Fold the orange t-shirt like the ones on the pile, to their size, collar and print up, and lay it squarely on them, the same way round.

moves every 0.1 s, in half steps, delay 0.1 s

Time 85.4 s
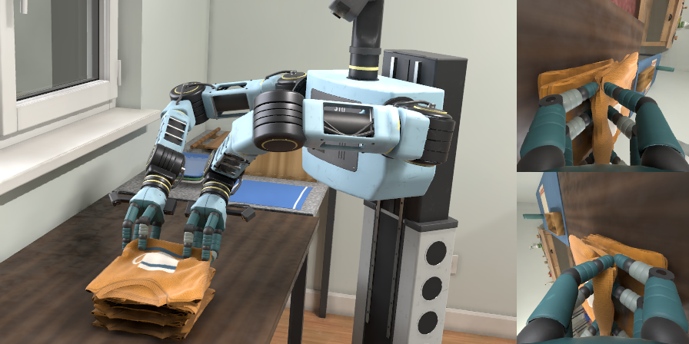C514 R447625578485560422512580559000t518507627i519521629m481509625r481488627e462570695 L478624572484560421488420441002t518506629i519488628m481488628r481508630e514553555

R504508520 L504506520
R503504518497500500500 L503504518
R504502514 L503504515499500502500
hold
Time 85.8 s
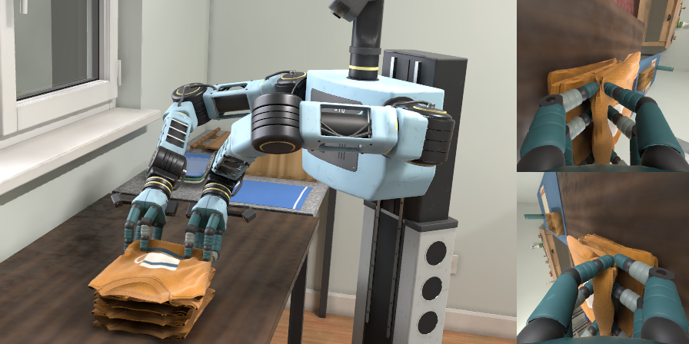C514 R447626581484559421512581558000t518507627i519521629m481509625r481488627e464572698 L479626574485559421488419442002t518506629i519488628m481488628r481508630e513554558

R503500505
hold
Rt501514490i500472487m500487494r500515492
Rt500509495i500480493m500496499r500507497
Rt500504497i500488496m500503501r500499500
Rt500504498m500503501
hold
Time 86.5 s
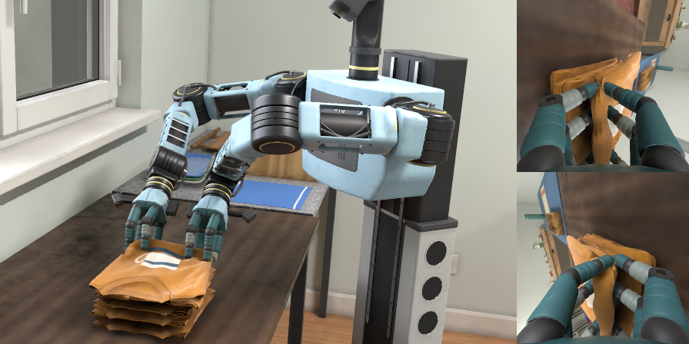C514 R448626581484559421512581558000t518506628i519521630m481511626r481487627e464572699 L479626575484559421489419442002t518506629i519488628m481488628r481508630e513555559

hold
Rm500499500
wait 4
R503498503t500503498i500489496m500501500 L502496501t500481489i500527485m500525485r500471480
R503496503t500488502i500497499m500508502r500493502 L502492501t500496497i500512495m500511495r500487492
R502492504t500472504i500509501m500518504r500483504 L500490503t500518502i500489502m500488502r500513501
R502488504t500463504i500515502m500521504r500479504 L502488504t500528502i500478503m500477503r500526501
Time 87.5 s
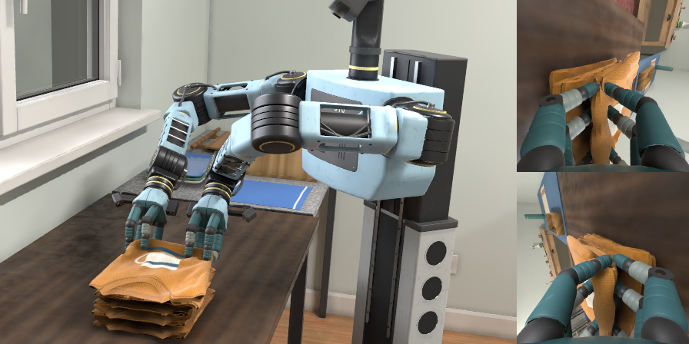C514 R448626581484559421512581558002t518501628i519519629m481516628r481484628e464572699 L479625575484559421489419442004t518508629i519488628m481488628r481509630e513555558

R502488504t500471502 L500490506t500529501i500474503m500475503r500528501
R502490507t500482500i500510501m500510501 L502490507t500517500i500481501
R504494511i500508500m500508500r500496500 L502494510t500506500i500492500m500492500r500509500
R504496517i500507500m500507500 L504498514t501500500i500495500m500495500r500502500
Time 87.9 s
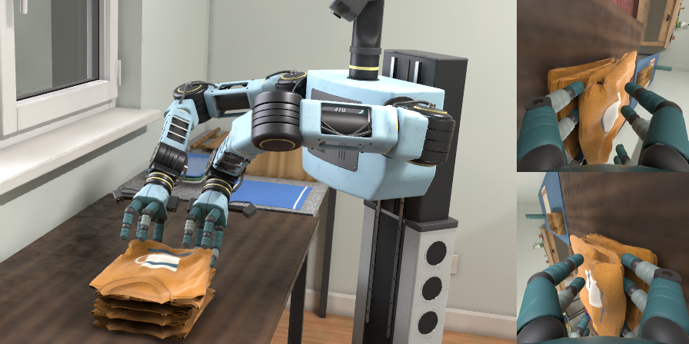C514 R448624582484559421512581558049t518467632i519532631m481532631r481466631e464571699 L479623575484559421489419442053t518536631i519467631m481467631r481535631e513554558

R505496522502500501500 L505498522t500499500m500496500r500499500
R503498527503500500500i500504500m500504500 L504498530503500500500i500497500
R505498534504500498500 L504496535504500498500t500499500
R507498538507500498500i500501500 L507496538506500500500i500499500
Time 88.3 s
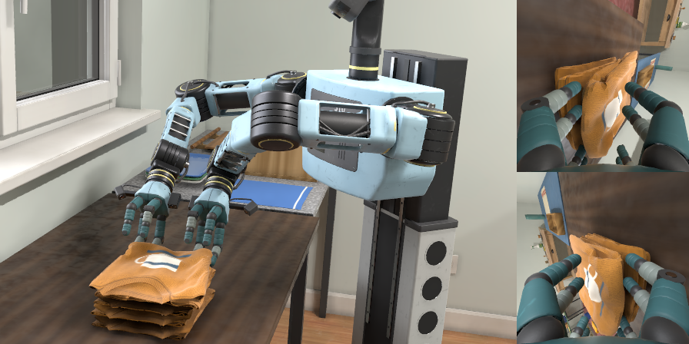C514 R448623585484560421512580559056t518465632i519537631m481537631r481465631e465570702 L479623579484560421489420441056t518536631i519464631m481464631r481536631e513554560

R507496541507500498500i500498500m500499500e507476522 L509494539507500498500i500501500m500501500
R509492542510500498500m500498500 L509490542510500498500
R509486542514500496500i500497500m500497500 L509486542515500497500m500502500
R509480542520500496500 L510480540520500496500
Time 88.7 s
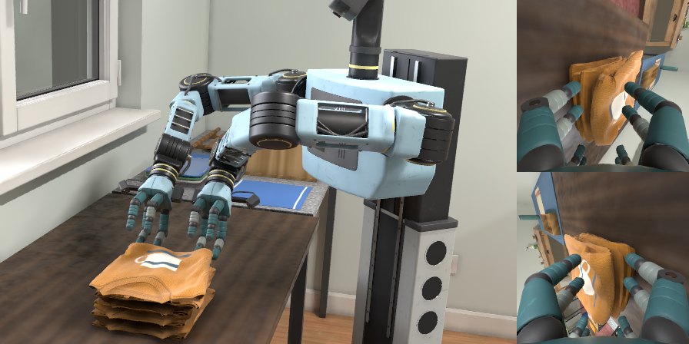C514 R449622592485564424513577562056t518465632i519537631m481537631r481465631e467566707 L480622586485563424488423438055t519535631i519464631m481464631r481535631e513554563

R509470539525500495500 L510470538525500495500e505472485
R507462535531500495500 L508458533531500495500e508454478
R506450526535498493500 L506448526534500495500e513440469
R504442520538498493500 L507440522538500493500e518440457
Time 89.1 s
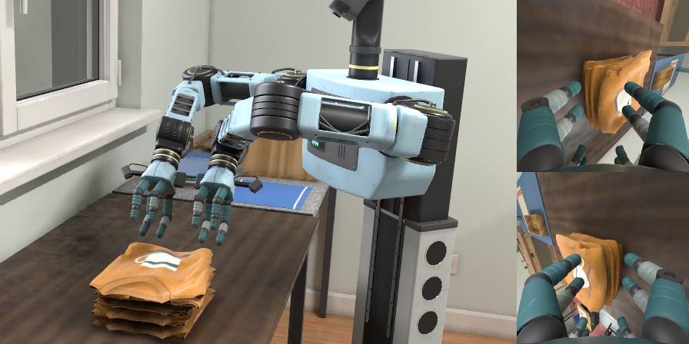C514 R450617599486575435515567573054t518465632i519535631m481535631r481465631e468561710 L482617592487575435486434426055t519535631i519465631m481465631r481535631e513550562

R503440515539498491500 L505438515536500492500e520452452
R502444513536500492500 L502442513535500493500e522458453
R505454510529500493500 L501454508526500494500e518468463
R506466505520500496500 L499470507517500496500e514474478
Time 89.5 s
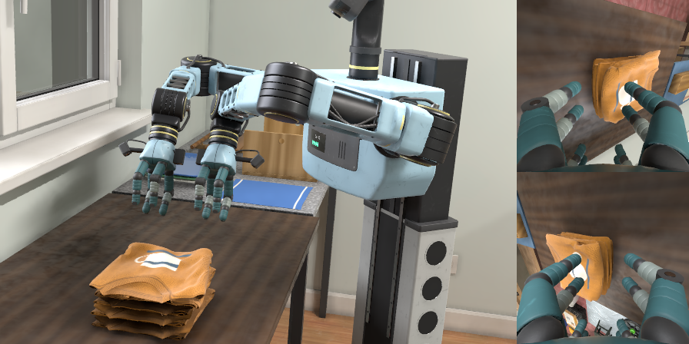C514 R451608602491588453517548586054t518465632i519535631m481535631r481465631e466554705 L483607595490588453483452414055t519535631i519465631m481465631r481535631e517540554

L499484504510500498500e508486488
hold
hold
hold
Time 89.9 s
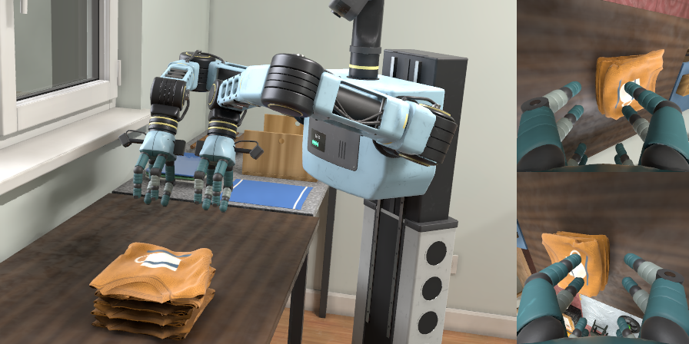C514 R451605602492590458518543589054t518465632i519535631m481535631r481465631e464551702 L482604595491591459482458411055t519535631i519465631m481465631r481535631e518537551

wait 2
L505500497t500495500i500505500m500505500r500495500
L508502491503500500500
L514504480504500498500t500495500i500505500m500505500r500495500
L518504473507500498500t500499500i500501500m500501500r500499500
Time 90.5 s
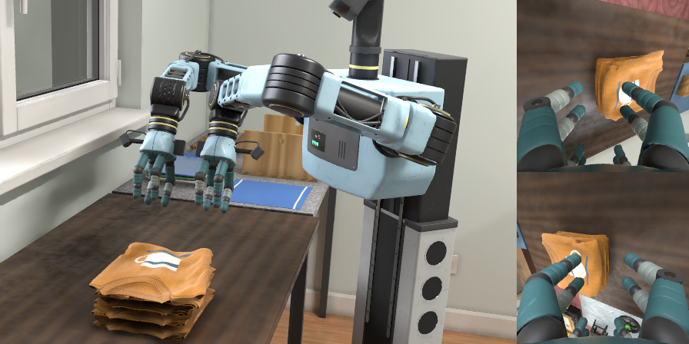C514 R451605602492590458518543589054t518465632i519535631m481535631r481465631e464551702 L483604594491591459482458411047t519531631i519468631m481468631r481532631e519537550

R500498503502500501500 L521504466510500498500t500493498i500510498m500510498r500490498
L525504458511500496500t500498500i500503500m500503500r500497500
L528506452511500496500t500492499i500511498m500512498r500489498
L527506447513500498500t500502501i500498501m500498501r500502501
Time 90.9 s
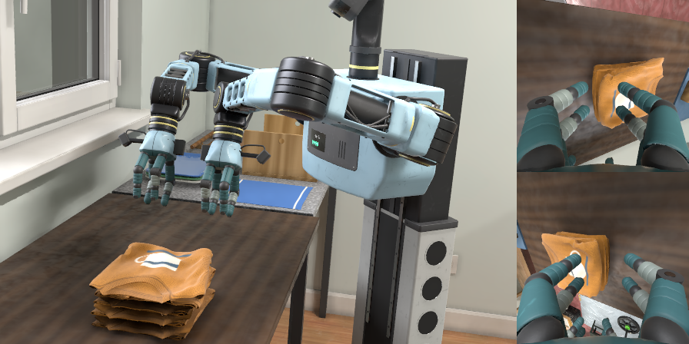C514 R451604602492591459518542589054t518465632i519535631m481535631r481465631e464551702 L487605587492593465481464409037t519527630i519474630m481474631r481526630e522537542

L526508446513498498500i500498501
L521508444514498496500m500495501
L520512446512500495500
L517514446512500495500r500501500
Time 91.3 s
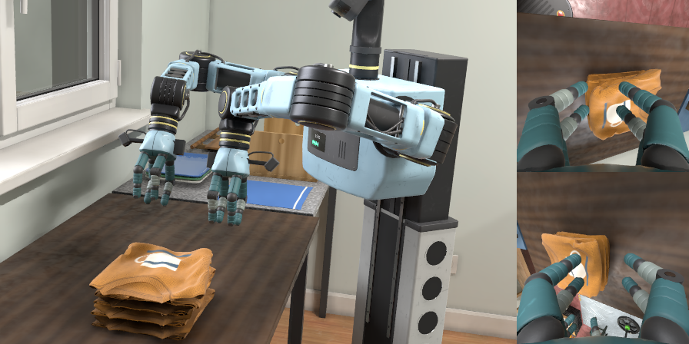C514 R451604602491591459518542589054t518465632i519535631m481535631r481465631e464551702 L491606578494596473482472406039t519528631i519473631m481473631r481527631e529538529

L514520446511500496500
L513522445513500498500
L513524445513500498500
L513524445513500498500
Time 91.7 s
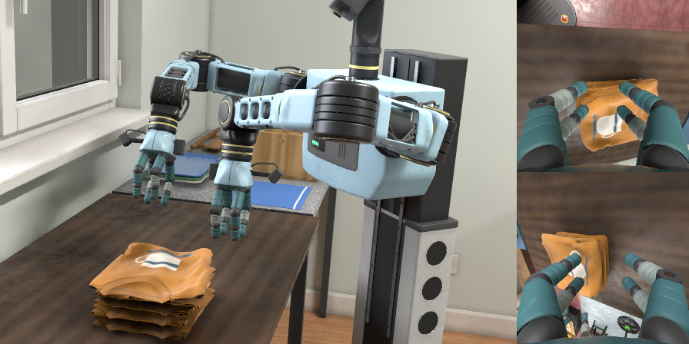C514 R451604602491591459518542589054t518465632i519535631m481535631r481465631e464551702 L493610568495598481481480404040t519528631i519473631m481472631r481528631e538541519

L510526445511500496500
L508530444511500496500
L506534444511500496500
L506536444513500498500
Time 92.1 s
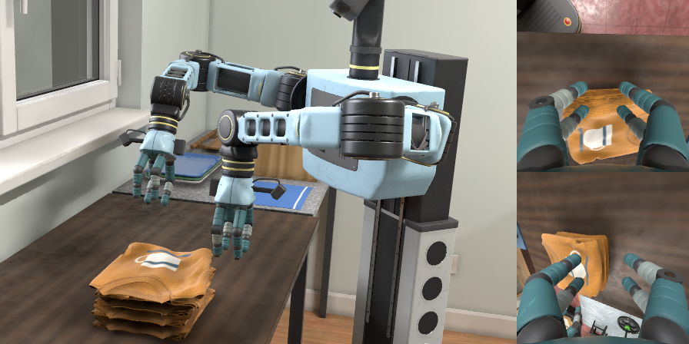C514 R451604602491591459518542589054t518465632i519535631m481535631r481465631e464551702 L495615558497599488480488403040t519528631i519473631m481472631r481528631e547546511

L504536443511498499500
L503538442510498498500
L500538448508500499500
L499538455508500499500
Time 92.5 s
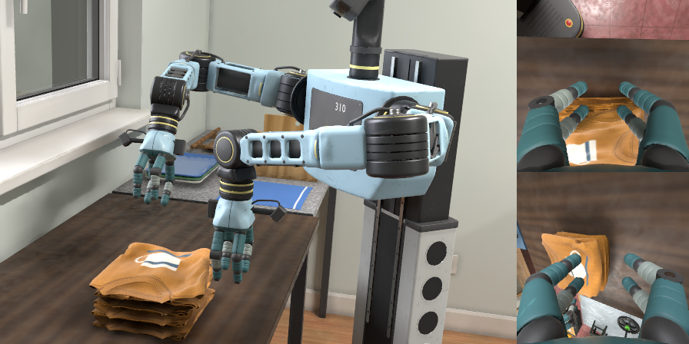C514 R451604602491591459518542589054t518465632i519535631m481535631r481465631e464551702 L495622548499600496481496402040t519528631i519473631m481472631r481528631e556551507

L496534468506500500500
L496534480504500498500e501510498
L492530491
R502500504 L491528498
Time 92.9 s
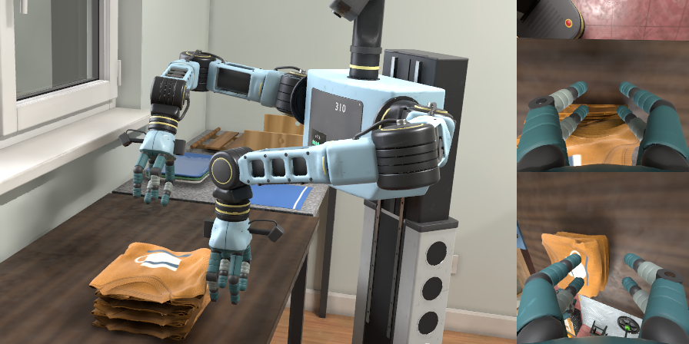C514 R451604602491591459518542589054t518465632i519535631m481535631r481465631e464551702 L495628542500600500480500402040t519528631i519473631m481472631r481528631e559554505

L494518500
hold
hold
hold
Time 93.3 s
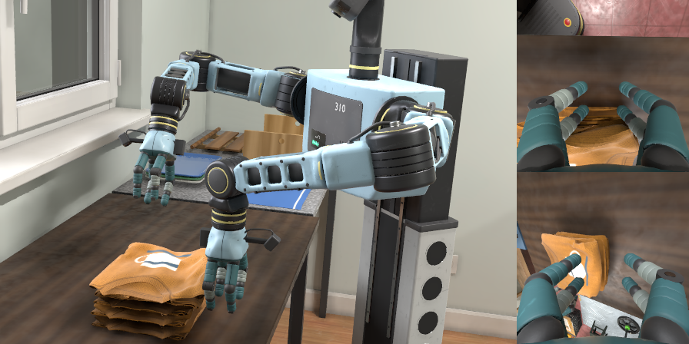C514 R451604602491591459518542589054t518465632i519535631m481535631r481465631e464551702 L494631541500600500480500402040t519528631i519473631m481472631r481528631e558555505

hold
L499498504
L496498507
L494496510
L492496509
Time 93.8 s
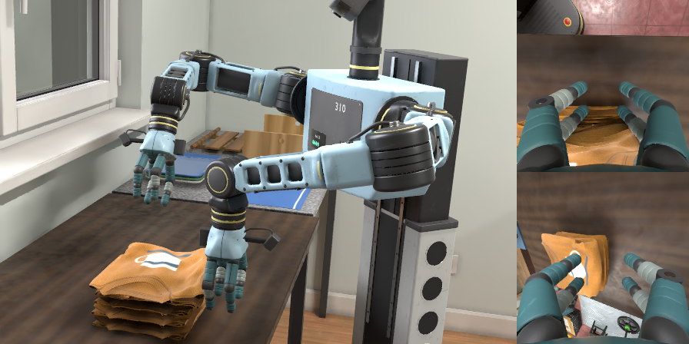C514 R451604602491591459518542589054t518465632i519535631m481535631r481465631e464551702 L493631542500600500480500402040t519528631i519473631m481472631r481528631e557555506

L492496509
L491498508
L488500508
L486498507
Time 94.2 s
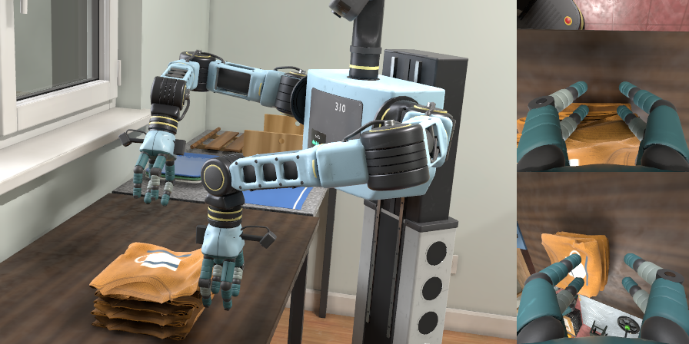C514 R451604602491591459518542589054t518465632i519535631m481535631r481465631e464551702 L491630543500600500480500402040t519528631i519473631m481472631r481528631e555555506

L486498507
L488496505
L488498505
L489498504
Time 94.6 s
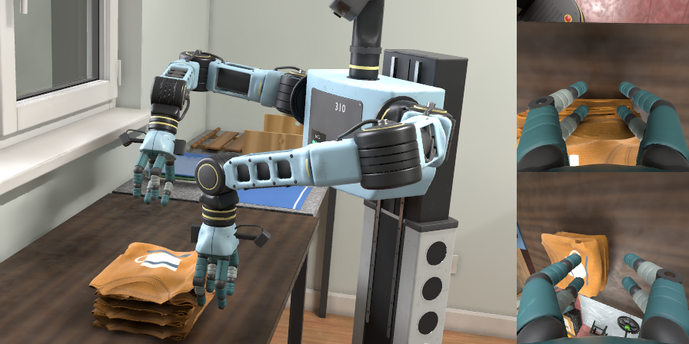C514 R451604602491591459518542589054t518465632i519535631m481535631r481465631e464551702 L489630544500600500480500402040t519528631i519473631m481472631r481528631e553555507

L489498504
L490494505
L490492505
L493494505
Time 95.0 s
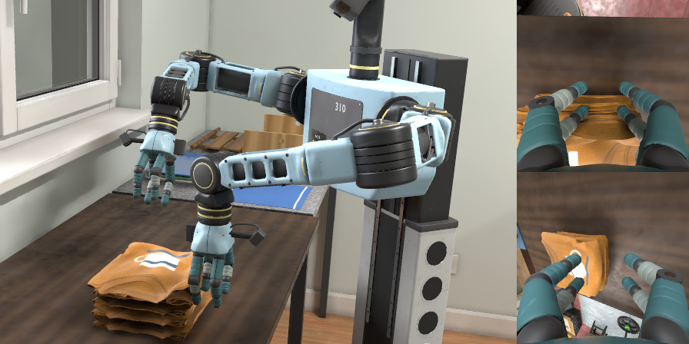C514 R451604602491591459518542589054t518465632i519535631m481535631r481465631e464551702 L487630544500600500480500402040t519528631i519473631m481472631r481528631e551555508

L495496503
L497498503
hold
hold
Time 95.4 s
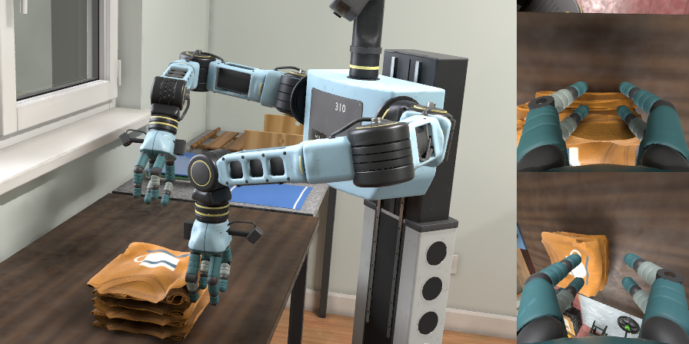C514 R451604602491591459518542589054t518465632i519535631m481535631r481465631e464551702 L486629544500600500480500402040t519528631i519473631m481472631r481528631e551554508

hold
R494502498t500506500i500494500m500494500r500506500
R489502491497500500500t500512500i500488500m500488500r500512500
R477504480t500512500i500488500m500488500r500512500
R469504471494500500500t500513500i500488500m500488500r500512500
R462508462494500500500t500513500i500488500m500488500r500513500
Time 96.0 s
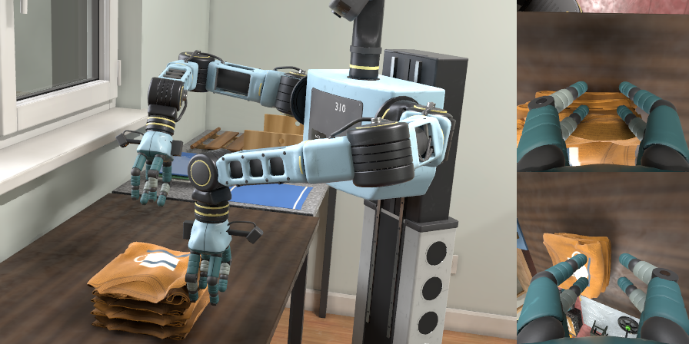C514 R449605600492590458518543589036t518474632i519527631m481527631r481473631e464551700 L486629544500600500480500402040t519528631i519473631m481472631r481528631e551554508

R457510458493500502500t500507500i500488500m500488500r500512500
R455512454493500502500t500507500i500495500m500495500r500506500
R455514451492500503500i500495500m500495500r500504500
R459518449492500503500t500507498i500494498m500494498r500507498
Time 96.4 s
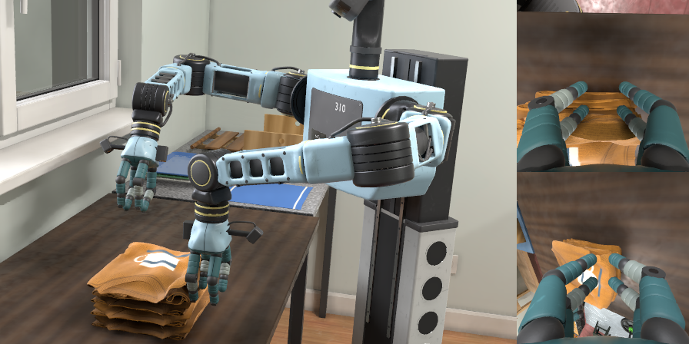C514 R442607593492589455518545587013t518485632i519514631m481515631r481486631e461553693 L486629544500600500480500402040t519528631i519473631m481472631r481528631e551554508

R462522449492500503500t500501500i500498500m500498500r500502500e488510443
R466522447493502502500t500499500m500499500
R469522444492502503500
R470522443492502503500r500499500
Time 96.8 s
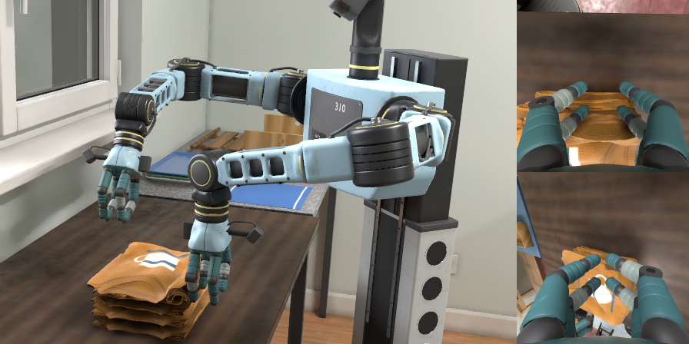C514 R435610583491587452517549586006t518489631i519511631m481512631r481489631e459554685 L486629544500600500480500402040t519528631i519473631m481472631r481528631e551554508

R470526443492500503500
R471530441492500503500
R473534440492500503500
R474538441492500503500
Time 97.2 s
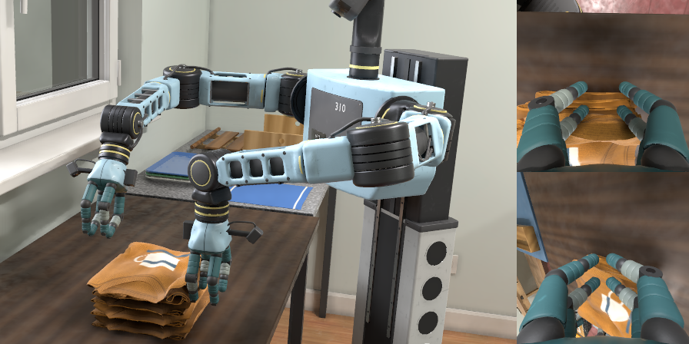C514 R429615573490585449517552584008t518488631i519512631m481512631r481488631e459558674 L486629544500600500480500402040t519528631i519473631m481472631r481528631e551554508

R474540444492502503500
R480540446492502503500
R485542447493502502500
R492540451493500502500
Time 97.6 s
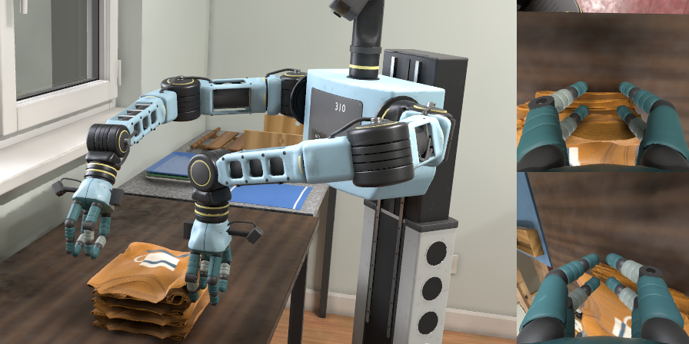C514 R425621562489583445516556581008t518488631i519512631m481512631r481488631e460563663 L486629544500600500480500402040t519528631i519473631m481472631r481528631e551554508

R497534458
R503526469
R505518478
R508508488
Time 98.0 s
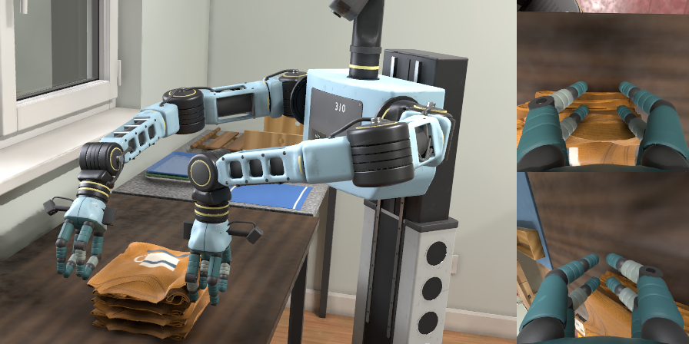C514 R423628554489582443516558580008t518488631i519512631m481512631r481488631e463568654 L486629544500600500480500402040t519528631i519473631m481472631r481528631e550554508

hold
R510498501
R511498502
R514498502499500502500
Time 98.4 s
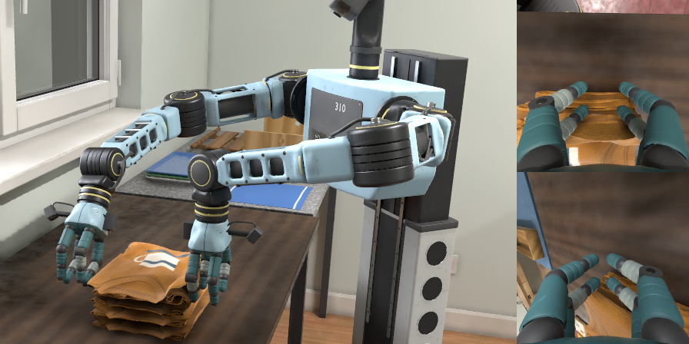C514 R424629552489581443516558580008t518488631i519512631m481512631r481488631e463569652 L486629544500600500480500402040t519528631i519473631m481472631r481528631e550554509

R516500503
R514498502
R514498502
R513498500
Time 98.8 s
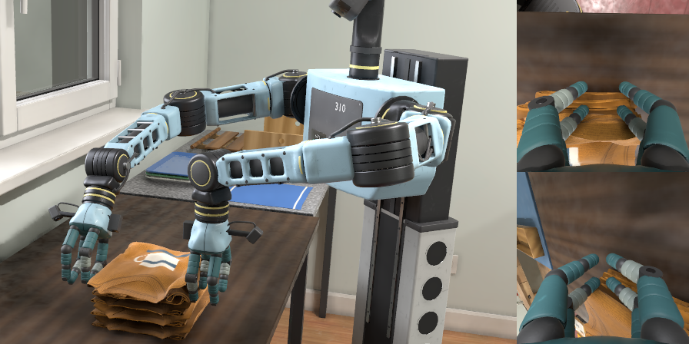C514 R427629551488581443516559580008t518488631i519512631m481512631r481488631e463569653 L486629544500600500480500402040t519528631i519473631m481472631r481528631e550554508

R513498500
R513498500
R513498500
R511498502
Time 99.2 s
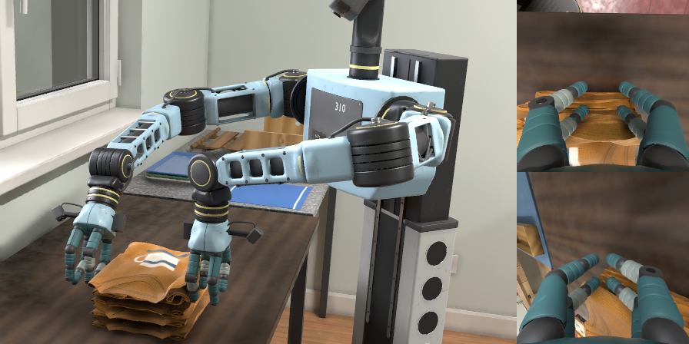C514 R428629551488581443516559580008t518488631i519512631m481512631r481488631e463568653 L486629544500600500480500402040t519528631i519473631m481472631r481528631e550554508

R510498503
hold
R509500502
hold
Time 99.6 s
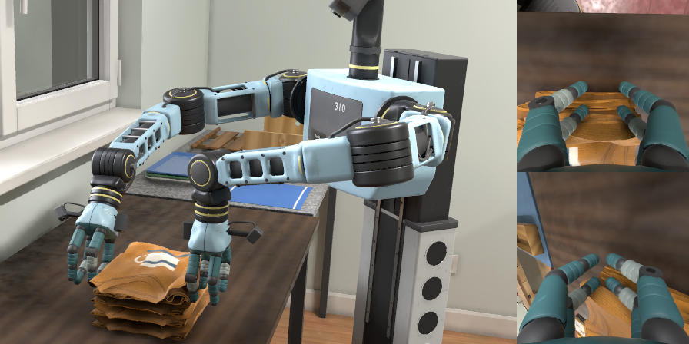C514 R429629551488581443516559579008t518488631i519512631m481511631r481488631e463568654 L486629544500600500480500402040t519528631i519473631m481472631r481528631e551554508

Rm500501501
Rm500502501 Lr500501501
hold
R500498503 L506498502
R497498503 L509498502
R493498505 L516498500
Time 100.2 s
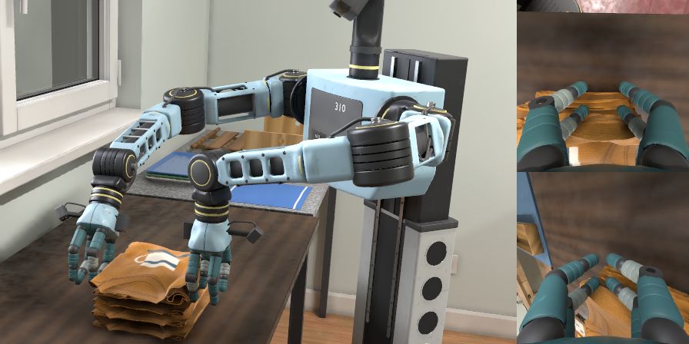C514 R430629551488581443516559580008t518488631i519512631m481511631r481488631e463568653 L486629544500600500480500402040t519528631i519473631m481472631r481528632e551554508

R489498507 L518498500r500499499
R485498508m500500499 L523498498
R482496508 L523498498
R481496510m500499500 L524498497
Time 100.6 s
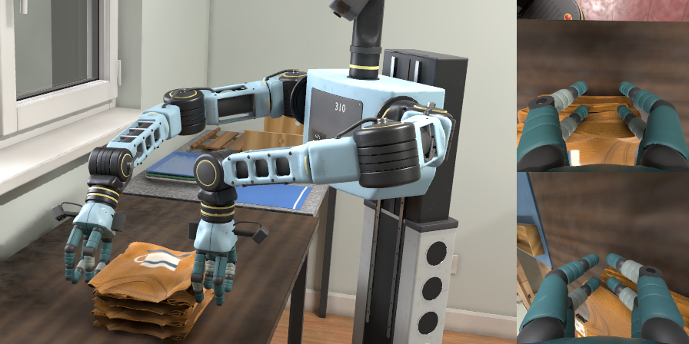C514 R428629551489581443516559580008t518488631i519512631m481513631r481488631e463568653 L489629544500600500480500402040t519528631i519473631m481472631r481528631e553554507

R480494512 L524498497500500500500
R481490516501500498500 L524494497
R483486520504500498500 L523490498
R490488515 L516490500
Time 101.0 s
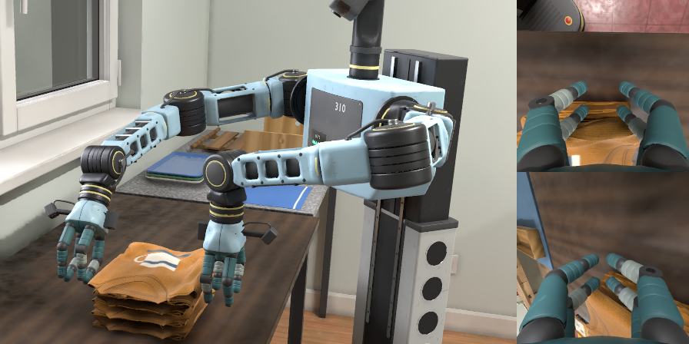C514 R424628552489581443516558580008t518488631i519512631m481512631r481488631e463569653 L493628543499600500480500402040t519528631i519473631m481472631r481528631e557554506

R497492510 L509494502
hold
hold
hold
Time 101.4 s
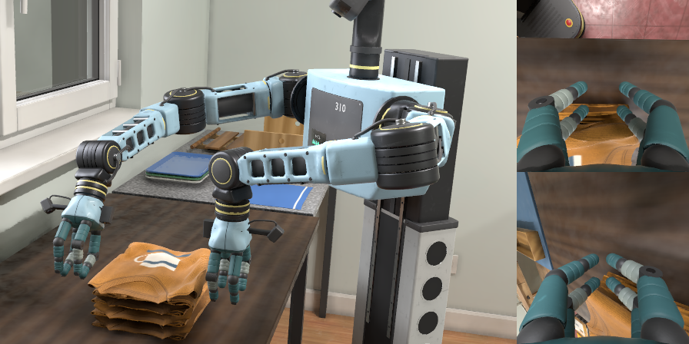C514 R422626554489582444516557581008t518488631i519512631m481512631r481488631e463568653 L495627542500600500480500402040t519528631i519473631m481472631r481528631e559554505

R497484516504502501500t500489500i500511500m500512500r500488500 L507486504t500511500i500488500m500488500r500512500
R493470526508502499500t500477500i500523500m500524500r500476500 L513474503t500523500i500476500m500476500r500524500
R493458539510500498500t500467500i500534500m500534500r500466500 L517462502t500533500i500465500m500466500r500534500
R496454544510500498500t500463499i500539499m500539499r500461499 L517458502t500527500i500470500m500470500r500529500
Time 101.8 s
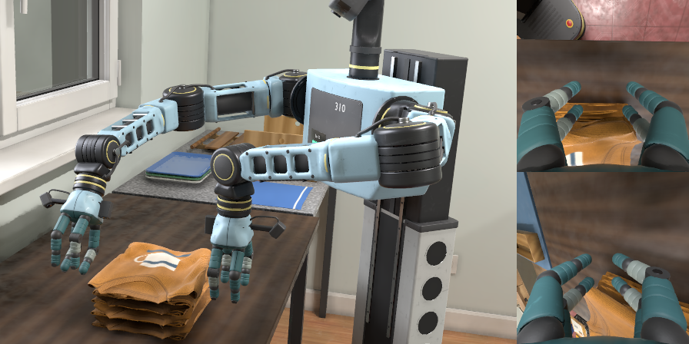C514 R421624556489584447517554582036t518473632i519525632m481525632r481475632e462566654 L496625542499600500480500402068t519543632i519459632m481459632r481541632e560553505

R499456547510500498500t500467499i500536499m500535499r500464499 L514456502t500517499i500480499m500481499r500519499
R501456545513500498500m500525499 L510456503r500509499
R503458542514500496500m500513499r500487499 L509458505i500497499
R503458542517500496500 L509458505
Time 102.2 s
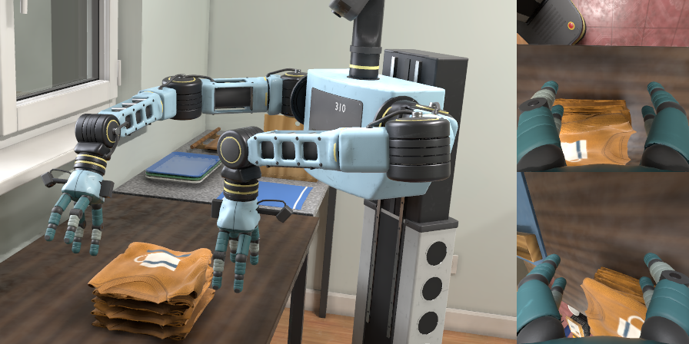C514 R421616564490587452517549585111t518436631i519563631m481563632r481436631e461561659 L498617542499600500480500402112t519565631i519434631m481435631r481565631e563551504

R505458544517500496500 L509456505
R506456545518498497500 L509454505
R507454548518498497500 L509452505e506480502
R507454548520500496500 L508450507
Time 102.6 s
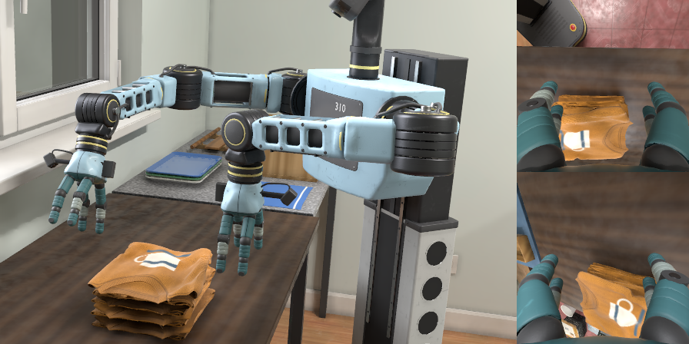C514 R421609571492592461518540590112t518434631i519566631m481566631r481434631e460556662 L499609543499600500480500402112t519566631i519434631m481435631r481566631e565548504

R505458549518500494500 L506452508
R505460549517500496500 L505454510
R506464545514500496500 L505462510
R506468539513500498500 L503468508
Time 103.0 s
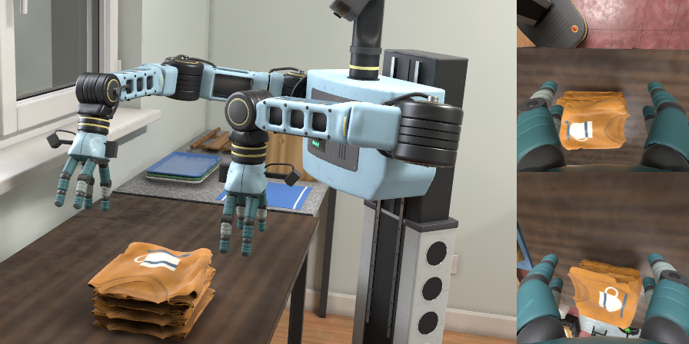C514 R422602579494595470519530593112t518434631i519566631m481566631r481434631e460551665 L500601544499600500480500402112t519566631i519434631m481435631r481566631e566545504

R504474530510500498500 L503476508
R503482524507500498500 L503482505
R503490515504500498500 L502488504
hold
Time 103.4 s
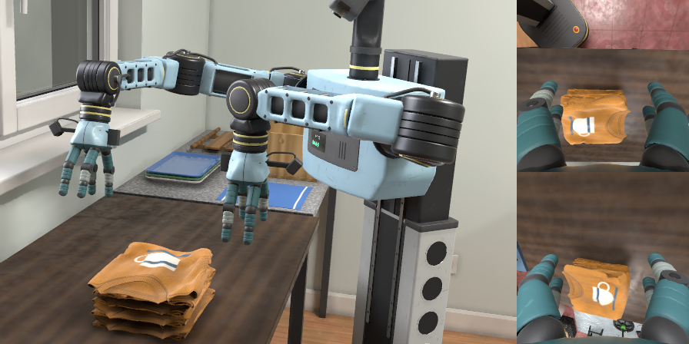C514 R423597584495597476519525595112t518434631i519566631m481566631r481434631e460548667 L501597544500600500480500402112t519566631i519434631m481435631r481566631e566543505

R502498504
hold
hold
hold
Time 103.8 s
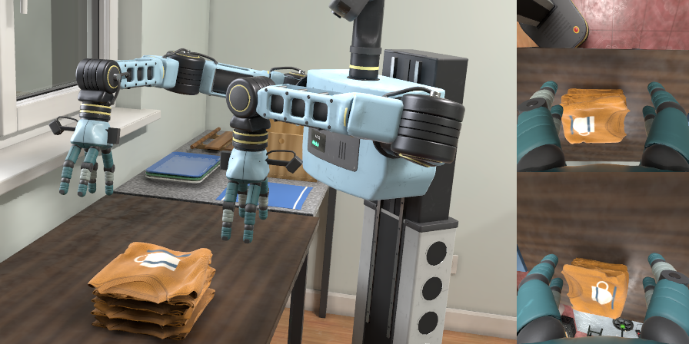C514 R423597584495597476519524595112t518434631i519566631m481566631r481434631e460548667 L501597544500600500480500402112t519566631i519434631m481435631r481566631e566543505

hold
hold
hold
hold
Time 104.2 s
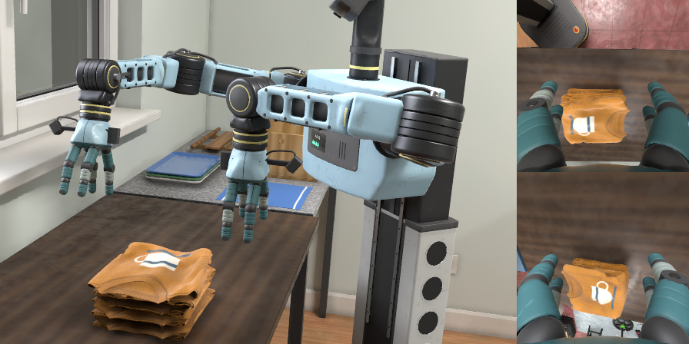C514 R423597584495597476519524595112t518434631i519566631m481566631r481434631e460548667 L501597544500600500480500402112t519566631i519434631m481435631r481566631e566543505

hold
hold
